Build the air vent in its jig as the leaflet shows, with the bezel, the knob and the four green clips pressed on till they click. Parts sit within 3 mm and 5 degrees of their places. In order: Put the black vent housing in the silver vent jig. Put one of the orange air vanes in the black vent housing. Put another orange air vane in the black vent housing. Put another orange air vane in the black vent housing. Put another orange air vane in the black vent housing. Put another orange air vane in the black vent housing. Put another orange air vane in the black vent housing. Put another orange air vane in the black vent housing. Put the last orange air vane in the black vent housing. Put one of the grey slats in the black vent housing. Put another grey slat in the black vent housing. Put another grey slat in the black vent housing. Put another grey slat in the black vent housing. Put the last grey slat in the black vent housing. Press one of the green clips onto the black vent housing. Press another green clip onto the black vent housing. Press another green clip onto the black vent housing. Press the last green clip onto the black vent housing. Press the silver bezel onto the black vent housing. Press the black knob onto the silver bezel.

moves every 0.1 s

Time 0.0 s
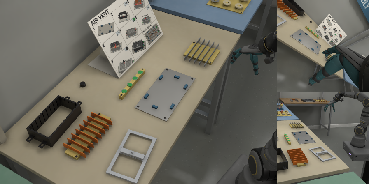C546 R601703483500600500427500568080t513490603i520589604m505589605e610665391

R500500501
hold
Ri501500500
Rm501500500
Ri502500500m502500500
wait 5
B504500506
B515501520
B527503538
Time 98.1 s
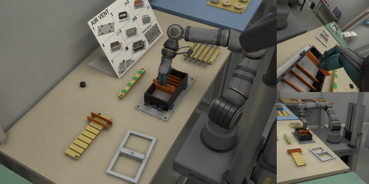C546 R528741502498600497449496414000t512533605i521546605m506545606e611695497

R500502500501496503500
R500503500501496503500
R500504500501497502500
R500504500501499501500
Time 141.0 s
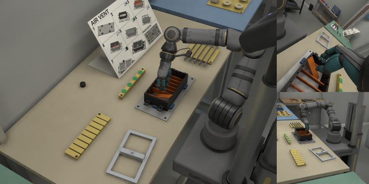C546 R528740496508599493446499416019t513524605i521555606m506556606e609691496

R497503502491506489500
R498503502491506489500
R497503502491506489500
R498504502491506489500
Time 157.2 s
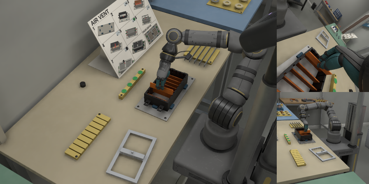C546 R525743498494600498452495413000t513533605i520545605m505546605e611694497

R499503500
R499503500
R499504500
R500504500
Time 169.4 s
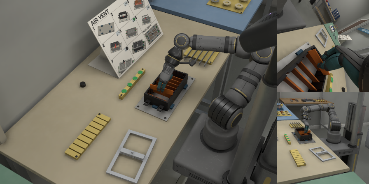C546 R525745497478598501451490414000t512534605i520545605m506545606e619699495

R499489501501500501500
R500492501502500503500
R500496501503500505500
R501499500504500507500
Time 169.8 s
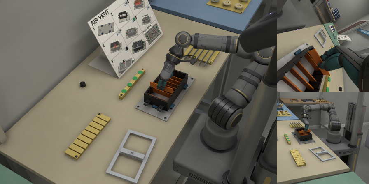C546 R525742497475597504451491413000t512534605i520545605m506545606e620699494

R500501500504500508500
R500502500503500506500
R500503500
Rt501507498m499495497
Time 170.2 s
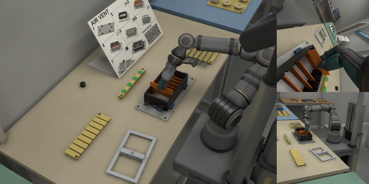C546 R525743497469595507452491413000t512534605i520545605m506545606e623701492

hold
hold
hold
R499502501
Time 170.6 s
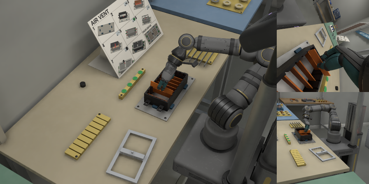C546 R525743498469595507452490413000t513533605i520545605m505545605e624701492

R499503501500499500500
R499504501
R499504500
R499504500
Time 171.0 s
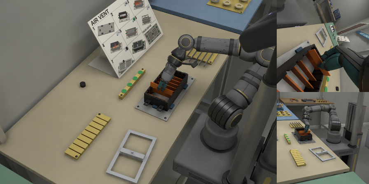C546 R525744498469595507452490413000t513533605i520545605m505545605e623702493

R499504500
hold
R500503500i500498500m500496498
hold
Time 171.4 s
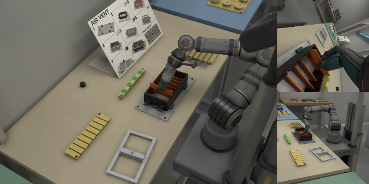C546 R525745498469595507452490413000t513534605i520546606m505545605e623702493

hold
hold
R499500499504500498500
R498498499507500496500
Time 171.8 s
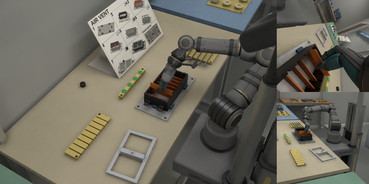C546 R525745498469595507452491412000t512534605i520546606m505545605e623702493

R498497499
R498498500504500497500
R499498500501499499500
R499498501i499496499
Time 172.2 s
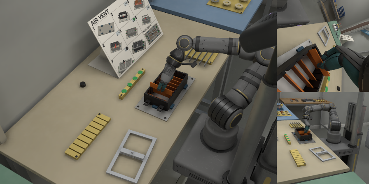C546 R525745497472595512453498412000t513534605i521546606m505545605e622699492

R499498501500498500500
hold
R500500500
hold
hold
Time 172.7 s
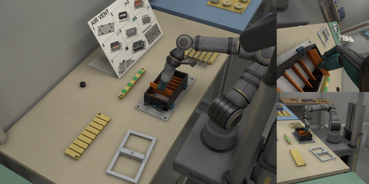C546 R525744498472595512454498411000t513533605i520546606m505545605e622699492

hold
R499500500499499498500
R499500500499498497500
R499500500499498497500
R499501500
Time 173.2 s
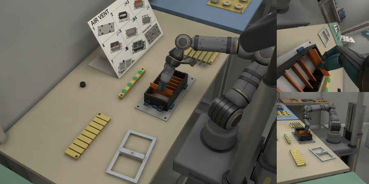C546 R525744497474596511455498411000t513533605i520546606m505545605e621699493

R500502500
R499503500
R499503500
R499503500
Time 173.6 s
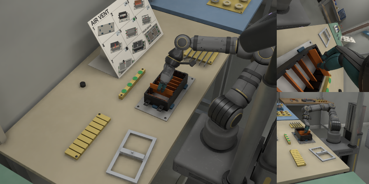C546 R525745497474596511456498410000t513533605i520546606m505545605e620699493

hold
Rt501508498i499496498m500497499
R500501501
hold
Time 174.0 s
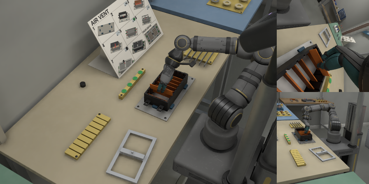C546 R525746497474596511456498410000t513533605i520545606m506545605e620699493

hold
hold
R498500501
hold
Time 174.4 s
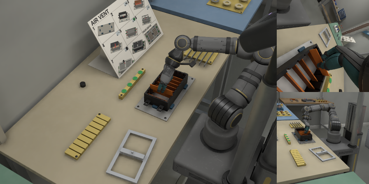C546 R525746497474596511456498410000t513534605i520546606m506545605e620699493

R497500501500501500500
hold
R499500500500501501500m499496498
R500500500501500502500
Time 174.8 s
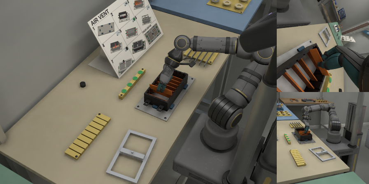C546 R525746497474596511455498411000t513536604i520544605m505544605e620699494

R501500500
R501501500501500502500
R501501500501500502500
hold
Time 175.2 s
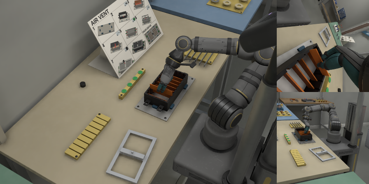C546 R525746497472595512455498411000t513535605i520545605m505544605e622699493

hold
hold
Rt500505498m500498499
R499501500501500501500
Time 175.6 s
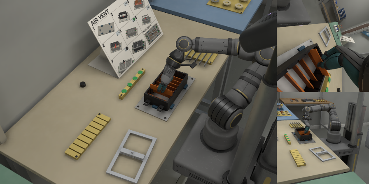C546 R525746497471595512455498411000t513536605i520544605m505544605e622700493

R499501500501500502500
R500502500501500502500m500498499
R500502500501500502500
R500502500501500502500
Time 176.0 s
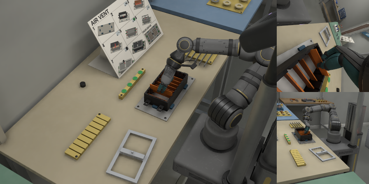C546 R525747497469594514455498411000t513534605i520545605m505545605e623700492

R500502500
R500503500501500501500
R500506500500499501500
R500510500498498502500
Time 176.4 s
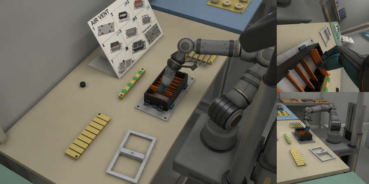C546 R525748497468594514455498411000t513534605i520545605m505545605e624701492

R500513501496497503500
R500514502494497503500
R500515502493497503500
R500515502493497503500
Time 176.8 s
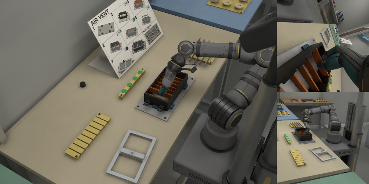C546 R525752497464593508458492410000t513534605i520546605m505545605e624705494

R500513501494497503500
R499511501495497502500t500506498i499497499m500498499
R499507500t500502500i500499500m500499500
Rt500499500i500501500m500501500
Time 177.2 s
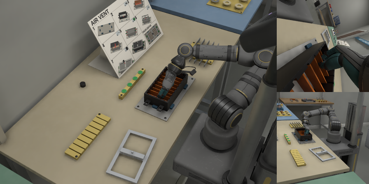C546 R525756497462592501461485409000t513536604i520545605m505544605e624710497

Rt500496500i500503500m500503500
R500501500t500496500i500503500m500504500
Rt500494500i500503500m500506501
Rt500492501i500503500m500508502
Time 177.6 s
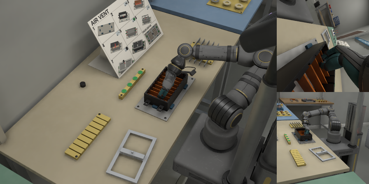C546 R525756497462592501462485409000t513535604i520548605m505543603e624710497

Rt501491501m500509502
Rt501490502m501510503
Rt501488502m501512503
Rt501487503i501502501m501513504
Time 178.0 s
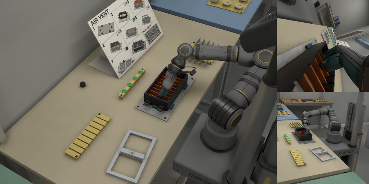C546 R525756497462592501462485409000t513535603i520549605m505544603e624710497

Rt501486503i501502501m501513505
Rt502485503i501502501m501513505
R499504501500500500500t502486502m501512504
Rt503486502m501512504
Rt503485502i500501500
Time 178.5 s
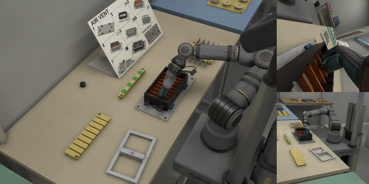C546 R525755497461592501461485409005t512532604i521550606m505548604e624710496

R499505501
R499504501t503484503m501513504
R499498501t503483503
R499489501t504483503i500502500
R499475501t504483502m501513504
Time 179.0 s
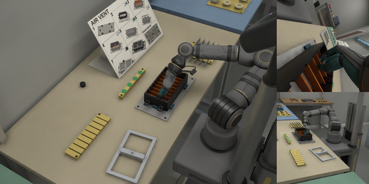C546 R525754497461592501462485409013t514526605i521551606m506553606e624709496

R499462501t502490501i499500500m500506502
R499456501t499496500i500499500m500497499
R500457501t498499500m499491498
R500465501t497506499i500499500m500492498
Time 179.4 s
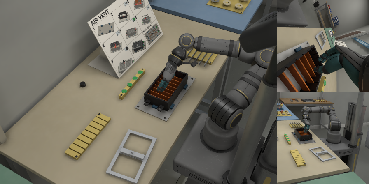C546 R525742497461592501461485409021t515519606i521551606m506555607e624706495

R500474500t498509499
R499484500m500498499
Rt499505499
R499497500
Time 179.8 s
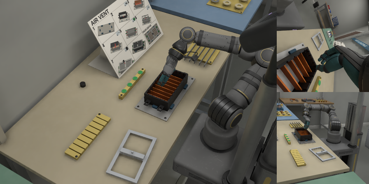C546 R525735497461592501462485409010t513527605i520550606m506550605e623704495

hold
hold
hold
B493496500
B481490500
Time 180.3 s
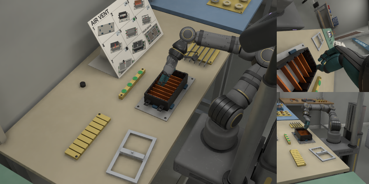C546 R527735497462592501462485409009t513529604i520550606m505550605e624704495

B467484500
B457479500
B451475500
B449474500
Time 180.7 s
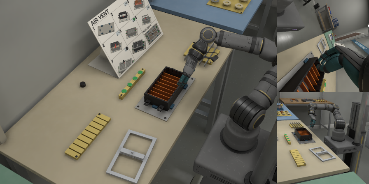C546 R545735496461592501462485409009t513529604i520550606m505550605e643704493

B451475501
B457478501
B466483500
B479490500
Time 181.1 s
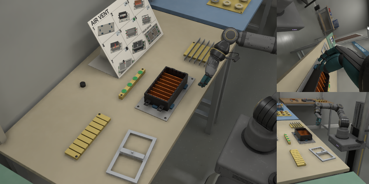C546 R568735495461592501462485409009t513529604i520550606m505550605e664704492

hold
hold
hold
hold
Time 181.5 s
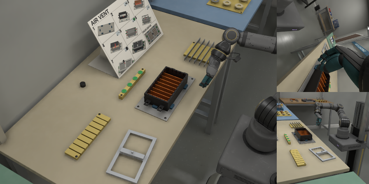C546 R568735495461592501462485409009t513529604i520550606m505550605e666704492

hold
hold
R499500505499503499500t500499500i500501500m500501500
R499501512499506499500t500498500i500502500m500502500
R499501522498511498500
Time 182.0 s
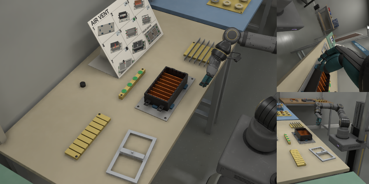C546 R568735496462592501459485410010t513528604i520551606m505551605e666704492

R499502530497516497500
R499502538496520496500
R499503542495522496500
R499503545495523496500
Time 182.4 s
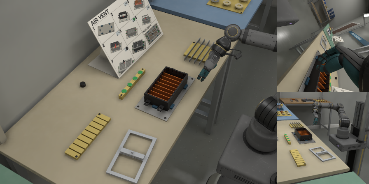C546 R568736506466594504442483420012t513527604i520552606m505552605e666702491

R499503546496524496500
R499503547496525496500
R499503547496525496500
R499503547496525496500
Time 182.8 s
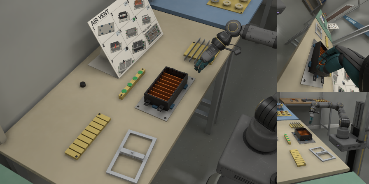C546 R568737519471595507425482436012t513527604i520552606m505552605e664700491

R499503546496524496500
R499503546495524495500
R499503546495524495500
R498503547496525495500
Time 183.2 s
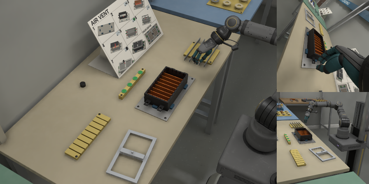C546 R569738536479597508409483462012t513527604i520552606m505552605e660697493

R498503547496525496500
R499503547496525496500
R499503547496524496500
R499503547496524496500
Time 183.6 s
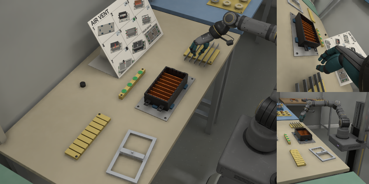C546 R569739551486599508402486489012t513527604i520552606m505552605e653694495

R498503547496524496500
R498503547496525495500
R499503547496525495500
R499503547496525495500
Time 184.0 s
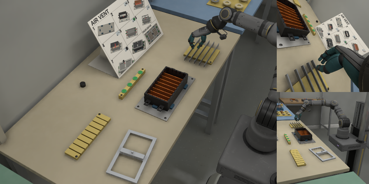C546 R569740566492600505402492516012t513527604i520552606m505552605e645693499

R499504547496524496500
R498507546496524496500
R498511542496522496500
R498521532497517497500
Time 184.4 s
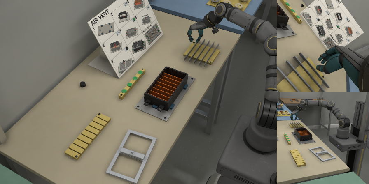C546 R569742580498600501409497541012t513527604i520552606m505552605e634697504

R499529521498511498500
R499529511500506498500
R500524504500503499500
R500515501
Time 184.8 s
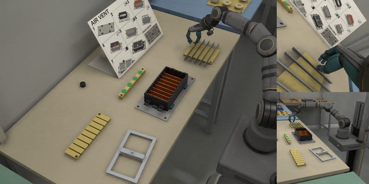C546 R569751585500600500413500550012t513527604i520552606m505552605e631700506

hold
hold
hold
R499501500
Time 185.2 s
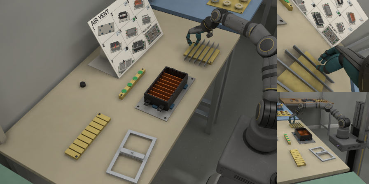C546 R569753585500600500414500550012t513527604i520552606m505552605e631701506

hold
hold
hold
R501506500
R502512500
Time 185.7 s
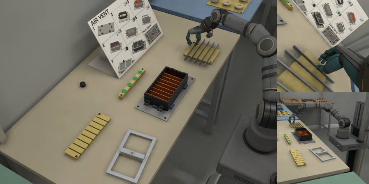C546 R569753585500600500414500550012t513527604i520552606m505552605e631701507

R502516500501500499500
R501515500
R500510500
R500506500500500500500
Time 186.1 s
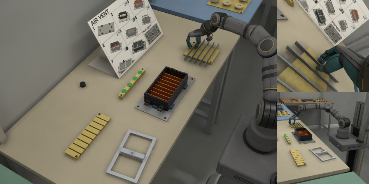C546 R570758586500600500414500550012t513527604i520552606m505552605e632702507

hold
hold
hold
Rt500505500i500494500m500495500
hold
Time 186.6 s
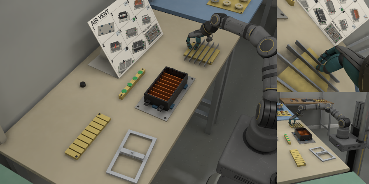C546 R570759586500600500414500550011t513528605i520551606m505551605e632702507

Rt500505500i500493499m500495500
Rt500505500i499493499m500494500
Rt500505500m500494500
Rt500502499i499499499m500499499
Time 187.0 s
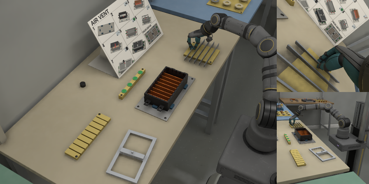C546 R570759586500600500414500550001t513532605i520545606m506545606e632702507

Rt501506497i499498498m500499498
hold
Rt501507498i499496499m499497499
R500499500m499496499
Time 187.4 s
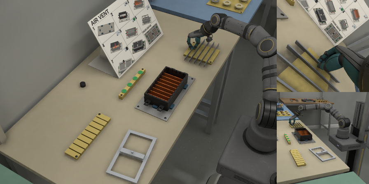C546 R570759586500600500414500550000t513533604i520545605m506546605e632702507

hold
R500499500
R500494500
R500487500
